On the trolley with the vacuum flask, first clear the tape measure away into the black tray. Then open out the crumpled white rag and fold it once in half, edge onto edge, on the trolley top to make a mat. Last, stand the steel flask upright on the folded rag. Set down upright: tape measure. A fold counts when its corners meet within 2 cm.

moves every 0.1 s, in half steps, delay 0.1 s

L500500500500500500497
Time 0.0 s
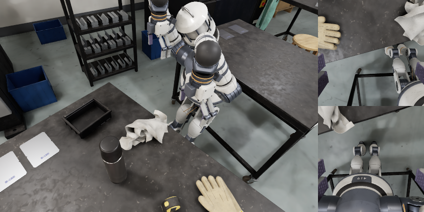C548 R506622445500600500447500585120e505594505 L537627359500600500447500585120e554599418

R496506507499498502500 L500510491498502503500
R487514520498494503500 L500526475496504511491
R475528536495490504500 L498548455491506520500
R465536549494484506500e451524567 L497566436489508528485
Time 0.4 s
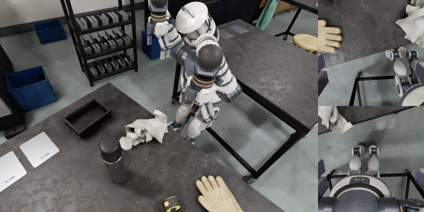C548 R504623447499600499446500584120e504595507 L537630356496600498449499586120e554599418

R459544557492482507500e441536577 L496578425486510533500
R455546560493480508500e444540579 L497584420485512535494
R454546561493482508500e451544580 L497584420482512536500e511496467
R457546565493480508500e451552576 L498586418482512536494e499506456
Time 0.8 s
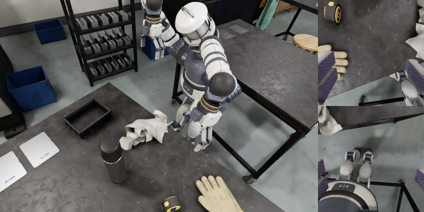C548 R497632457494600493436501577120e494600521 L537645342475596492456496590099e556598415

R456548562493482508500e455558576 L498586418482510536500e484522443
R454548561493480508500e467558575 L497586416482510536493e486528430
R456546562492480509500e478558577 L499586417482510536500e488536420
R458546563492480509500 L500586418482510536494e503536410
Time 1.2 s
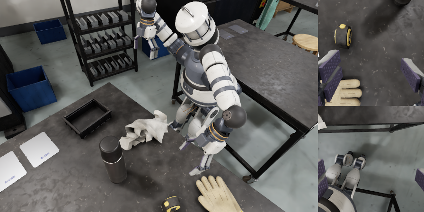C548 R488641469490599487427502568120e486610536 L536661327453587486464495593087e555600404

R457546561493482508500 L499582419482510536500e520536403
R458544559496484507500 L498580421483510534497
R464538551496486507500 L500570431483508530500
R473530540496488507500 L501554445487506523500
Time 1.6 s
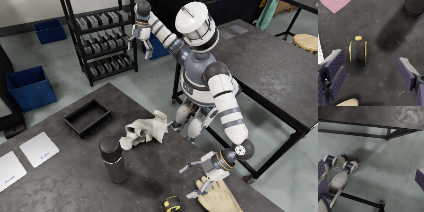C548 R480650480487597480419501559120e484623550 L536676313434573483472498596078e559607386

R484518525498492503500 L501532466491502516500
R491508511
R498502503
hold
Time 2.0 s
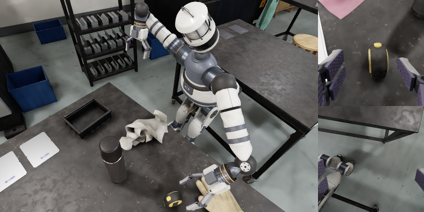C548 R477653484486597478416500555120e484629557 L536682307427566481474500597078e564612376

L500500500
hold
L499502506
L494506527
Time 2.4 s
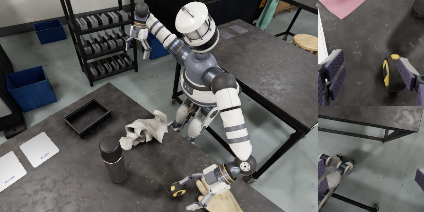C548 R477653485486597478416500555120e484629557 L536682307427566480474500596078e564612376

L489512549500498500500e479484534
L481522558500496500500
L475536553
L472548530
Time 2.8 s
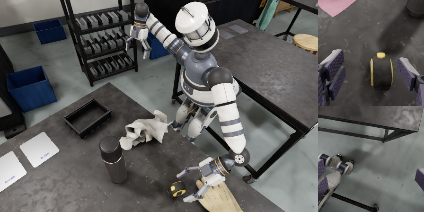C548 R477653485486597479416500555120e484629556 L534685315428565478472500596078e561609381

L472556509
L475556495
L481546494
L489526496
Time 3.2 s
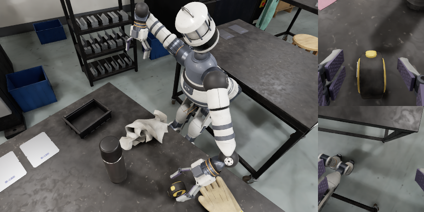C548 R477653484486597478416500555120e484629556 L528695317428566479472500596078e558612380

hold
L500500500500498500500
L500500500500498500460
L500500500500500500460
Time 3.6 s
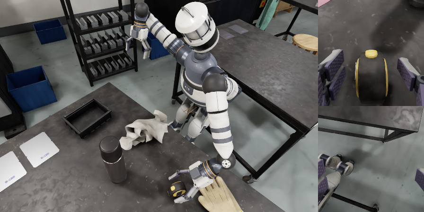C548 R477653485486597478416500555120e484629557 L527697317428566478471500596078e557614378

L500500500500500500460
hold
hold
L500500500500500500460
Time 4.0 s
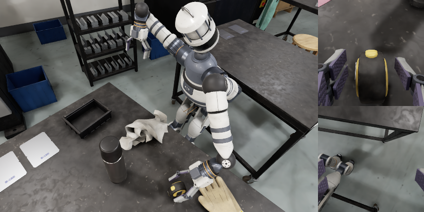C548 R477653485486597478416500555120e484629556 L527697317428566478471500596061e557614378

L500500500500500500460
L500500500500500500462
hold
hold
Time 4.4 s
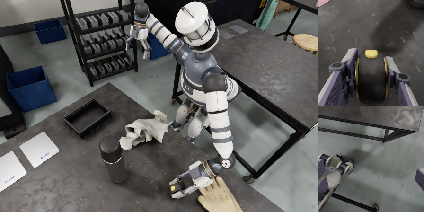C548 R477653484486597478416500555120e484629556 L527697317428566478471500596035e557614378

hold
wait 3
L496484503e493494512
L492464507e493484524
L487436511e494470540
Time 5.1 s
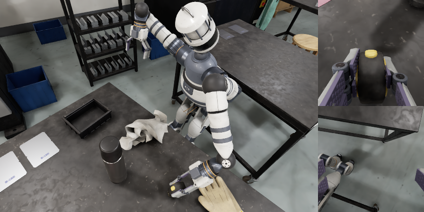C548 R477653484486597478416500555120e484629556 L527697317428566478471500596032e557614379

L485420515
L485412515
L485420515
L487434511
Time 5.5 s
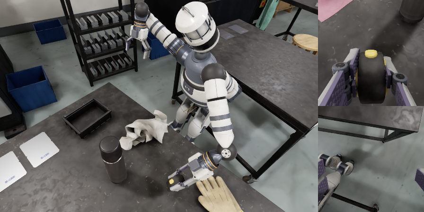C548 R477653484486597478416500555120e484629557 L525683319428566478471500596032e556608387

L488450509
L495472504
hold
L500498500
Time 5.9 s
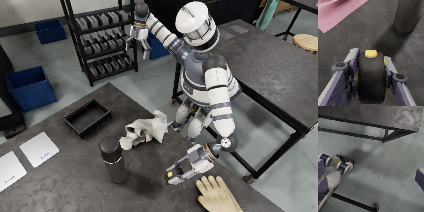C548 R477653484486597479416500555120e484629557 L523673321428566478471500596032e557604393

hold
hold
L485498519500506500500e489502512
L469496540500514500500
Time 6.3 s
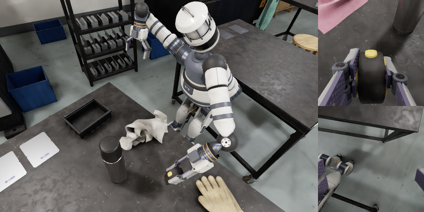C548 R477653484486597478416500555120e484629557 L523673321428566478471500596032e557604393

L448494565500522500500
L434492580500526500500
R500500500 L429494591500530500500e477498549
L424494595500532500500e474502550
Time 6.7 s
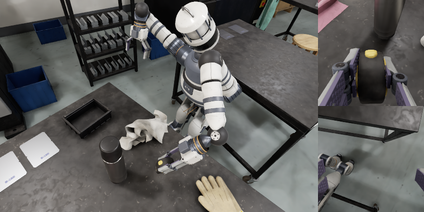C548 R477653484486597479416500555120e484629557 L513672333426566488484500599032e554603398

L421494596500534500500e475506545
L419492595502532501500e478504543
L419496592502530501500e477508542
L416498588502526501500e479508541
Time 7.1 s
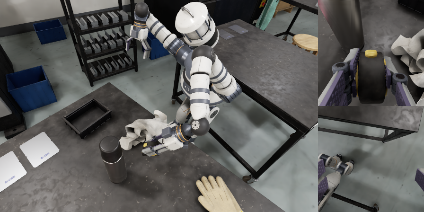C548 R477653484486597479416500555120e484629556 L498672350425566504505500600032e549604408

L414502585500522500500e492502530
L412502584500518500500e507492516
L412502584500516500500e516486500
L410502583502516501500e513490489
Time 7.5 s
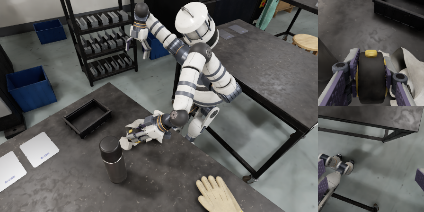C548 R477653484486597479416500555120e484629556 L481672366426566514518500598032e547604414

L409500580501516503500e507496479
L410502578501516503500e499506474
L409502577499516502500e490514474
L409502577499516502500e479524479
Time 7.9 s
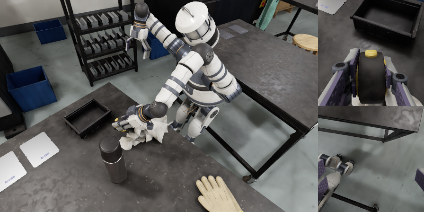C548 R477653484486597478416500555120e484629557 L464673381428566522529500596032e548604411

L409502577499516502500e470532481
L409502577501516503500e464540487
L407502576501516503500e457550487
L405506575501514503500e448564487
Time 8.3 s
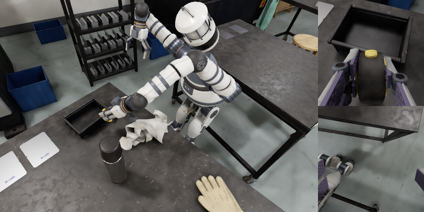C548 R477653484486597478416500555120e484629556 L447674396431567529539500592032e543610408

L403512571501510503500e447576493
Re502500501 L405516563e444590498
L412528554e444600505
L426540541
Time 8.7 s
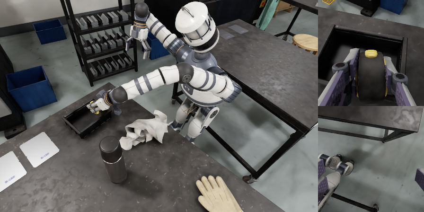C548 R477653484486597478416500555120e484629557 L429677409434567534545500589032e532624407

L451558525
L474566510
L490562501
L496550500
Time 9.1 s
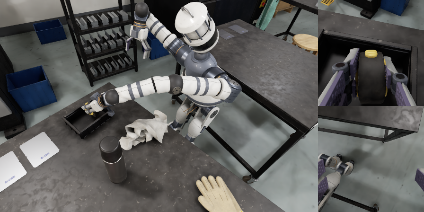C548 R477653484486597478416500555120e484629557 L421688414433566534545500589032e525640408

L498540499
L498532499
L501522498
hold
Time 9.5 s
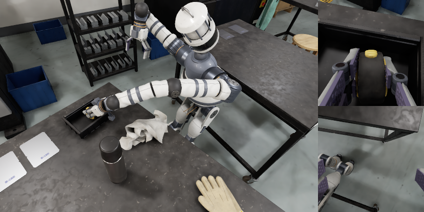C548 R477653484486597478416500555120e484629557 L420696414433566534545500589032e524645408

hold
hold
L500504500500500500522
hold
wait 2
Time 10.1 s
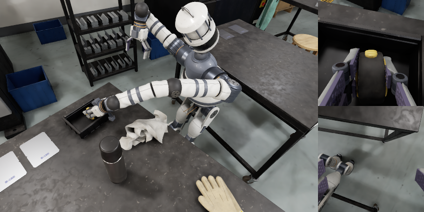C548 R477653484486597478416500555120e484629557 L420696414432565534544500590032e524645408

hold
hold
hold
hold
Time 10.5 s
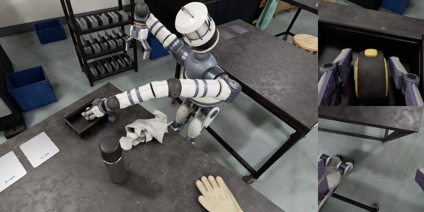C548 R477653484486597478416500555120e484629557 L420696414432566534544500590054e524645408

hold
R506510490493506492494 L506478497
R512520475487510481487 L514452492
R518530464483514472500 L524420486
R521534459482516467481 L536408481
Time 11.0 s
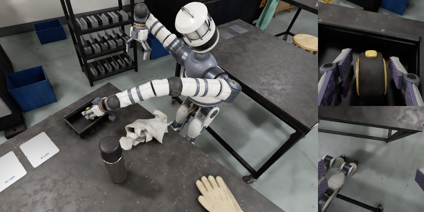C548 R478654483490596476418506557118e484630557 L421693413432565534544500590054e525641407

R522536457480518466500 L554410473499500497500
R523538455478518465492 L573422463499502497500
R523538455477518467500 L593446453498504495500
R523538455478518465493 L606468447498506495500
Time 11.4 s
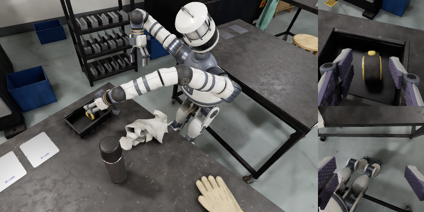C548 R482661475507593465429529564092e482633557 L430677409432566533544501590054e533623406

R521536454478518465500 L612482444498506495500
R521536454478518465492 L615486443498506495500
R523534455478518465500 L614486445498506492500e579446466
R522536457478518465492e496540511 L612488444498506492500e577454472
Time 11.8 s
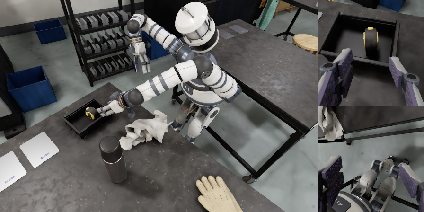C548 R486668466522585452445552566078e481639558 L450671399434567534546501589054e549608397

R519534458476518466500 L614496445498508492500e576462471
R519536458477518467493 L613504446e575472469
R518532460479518468500 L605510451498506495500
R518530464482516471500 L598518456500506496500e572492458
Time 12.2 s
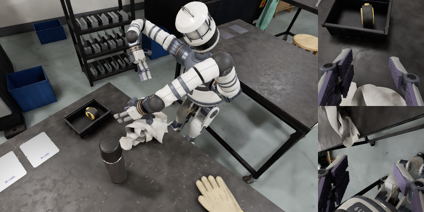C548 R490675458533571438466570563063e480645560 L471670389437569535549501587054e564600392

R517526466483516472492 L592522462500506496497e598522411
R515526465482516474500 L591526464500506496500e624558373
R516530463483516472492 L591530461499506497496e637592362
R517530461482516471500 L596532460500506500500e637620378
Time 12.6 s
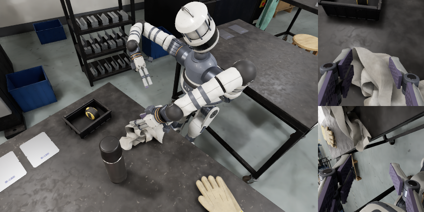C548 R493680452538557428487581557055e479650560 L489674382440571537552499585054e582603377

R518534460479516468493 L601538458500506500497e636642400
R521536459478518465500 L605544456500506500500
R519534458478518465495 L603542455
R516530463483518470500 L587536464499504497500
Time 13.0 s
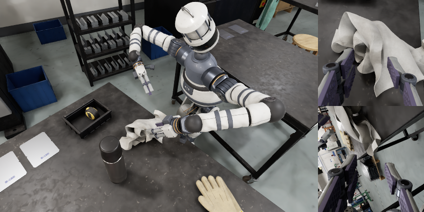C548 R497686444540540418510588547041e477655558 L508680375440570540556500583049e609628358

R513526468484514475500 L566530473
R508518482490510485500 L538520485
hold
R501502498
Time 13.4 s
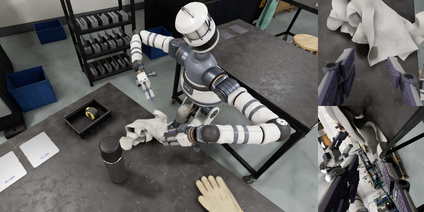C548 R500691438538525411528589537036e475663555 L521685370441570540557501582049e622649355

hold
L501502498
R504506493496498503493 L499510502500500500493
R508518482489496508500 L493528508
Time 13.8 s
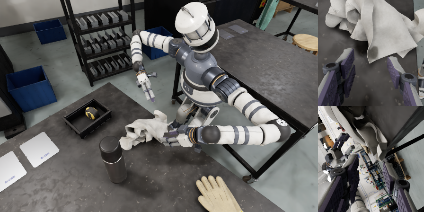C548 R500691438537524410529589536036e475663555 L522686370442571540557500582049e622649355

R513528468484492512488 L486546513500500500487e486502492
R514532462483492514500 L482556515e483504490
R515526460486494513500 L481552514500500500500e481504489
R515518465 L483544514e483504490
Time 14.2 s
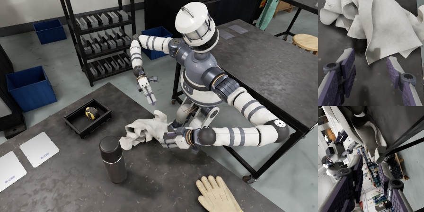C548 R502695433540519410522593530024e473671550 L519693372442571541557500582042e620649354

R514512467 L483534514e482502492
R513508468 L484530512e482500492
R512506475500500500500 L485524510e482498495
Le490498497
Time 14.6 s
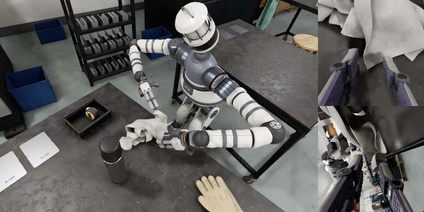C548 R505698426540517410518595527024e470675543 L516700374442571541558500582036e616649353

hold
hold
R500500500500500500476 L501502498500500500464
hold
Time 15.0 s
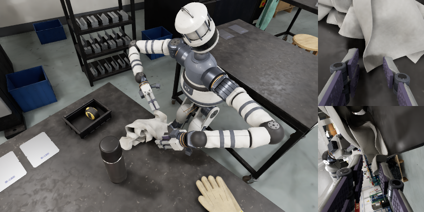C548 R506699425540517410518595526024e470675541 L515701375442571541557500582036e615649353

hold
L500500500
hold
hold
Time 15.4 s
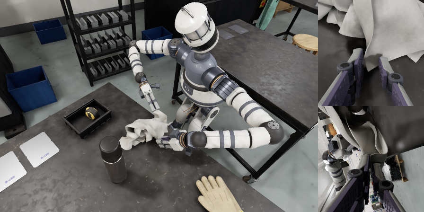C548 R506699425540517410518595526002e470675541 L515702375442571541557500582012e615649353

hold
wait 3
R500482500 L500480500
R500462500 L502462501
R498448503 L505448503505498498500
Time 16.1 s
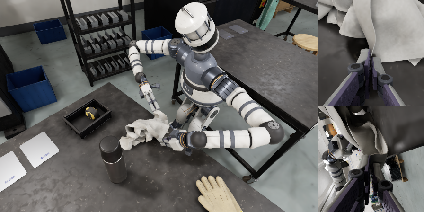C548 R506698425540517410518595526002e470675541 L515701375442571541557500582002e615649353

R497448505501500498500 L510450503513496493500
R497462505502500497500 L510462503523492488500
R498474503504500497500 L508474502532490484500
R498486503505500496500 L507484504538486482500
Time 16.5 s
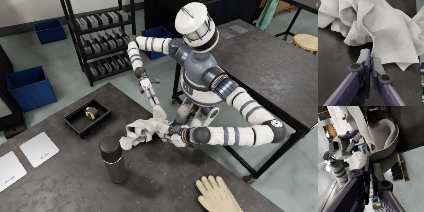C548 R505689425540518410519594527002e469666542 L517692375443570544555493583002e617648353

R498486503505500496500 L508484502538486482500
R498486503505500496500 L510484503538486482500
R498484503504500497500 L510484503538486482500
R498486503505500496500 L511486504539486483500
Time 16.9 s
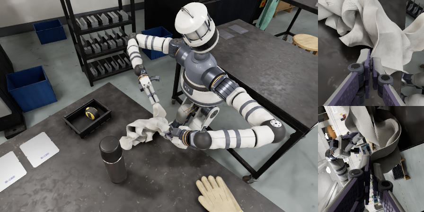C548 R505686426540519411521593530002e468662543 L518689376446564555545467583002e616647353

R497486505505500496500 L511484504539486483500
R497486505505500496500 L512484502538486482500
R497484505504498497500 L511484504538486482500
R499484506505498496500 L512484502538486482500
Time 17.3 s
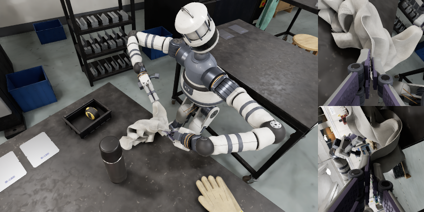C548 R504683427541521411524592532002e469659544 L520686376447555565533442575002e616649353

R497484505505500496500 L512484502538486482500
R497484505505500496500 L511482501538486482500
R497484505504500497500 L510482503538486482500
R497484505505500496500 L510482503538486482500
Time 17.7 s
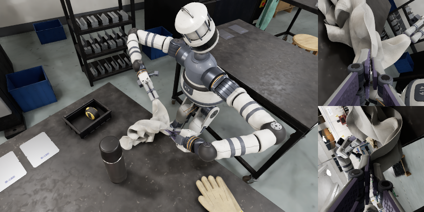C548 R504680428542522412526590535002e469655544 L523683377447544572518423561002e618651353

R497486505505500496500 L512484502538486482500
R497484505505500496500 L512484502539486483500
R497484505504500497500 L512482502539486483500
R497484505505500496500 L511482504538486482500
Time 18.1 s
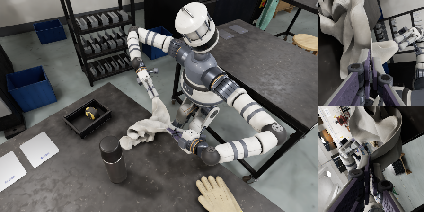C548 R503677429542524413528588538002e470652545 L525679377444532576504409541002e621654354

R499484506505500496500 L512480502538486482500
R497482505505500496500 L512482502538486482500
R497482505505500496500 L512482502538486482500
R497482505505500496500 L512482502538486482500e527526513
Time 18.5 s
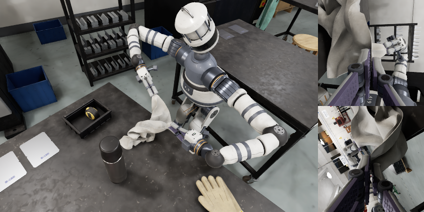C548 R503674430543525413530587540002e471649546 L527676378440520577490402517002e625659356

R499482506505500496500 L511480501538486482500e528526516
R497482505504500497500 L512480502539486483500e530528517
R497484505505500496500 L511482501539486483500
R497482505505500496500 L512480502539486483500
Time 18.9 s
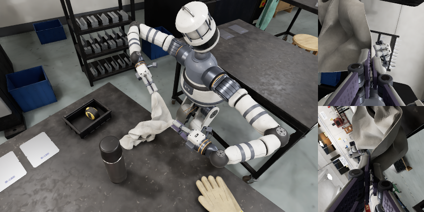C548 R502671431543527414532585543002e472645547 L529672378434508575478403492002e630664358

R496478507505500496500 L514476503537486484500
R494470510508502493500 L520468505534488480500
R492458514513504489500 L529458505535492478500
R491438520520506484500 L541438509534498473500
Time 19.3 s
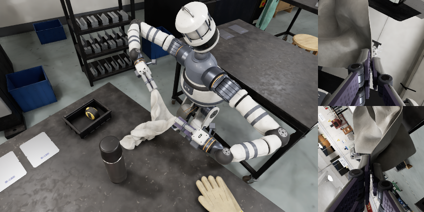C548 R501667433544529415535582546002e474642549 L532668379428499569470411466002e636671363

R489424524525506480500e529446514 L550424512535502471500
R485412526529508477500e530446512 L556414515533504470500
R485410526530508475500e525454505 L557412516533504470500
R488410525530508475500e519462499 L556410515532506472500
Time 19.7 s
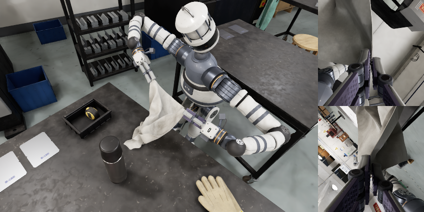C548 R499654437544536418546570555002e479633552 L540655381426497567455427448002e642674369

R488412525530508475500e510474494 L556412515532506472500
R486410524529508477500e503478486 L556410515531506474500
R485410526529506477500e496480475 L557408516531504474500
R486404529528504474500e493480468 L560402515531502474500
